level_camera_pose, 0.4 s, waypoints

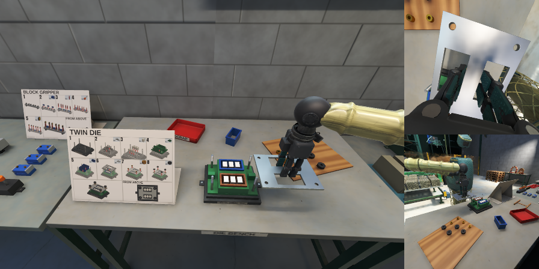R 301 479 417, 0 100 1, -4 1 -100, 33. Base. Camera 659, 0 62 79, 100 0 0
R575620354500600501496501400033 B500500500

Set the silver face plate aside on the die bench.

R595630347500600500496500400015
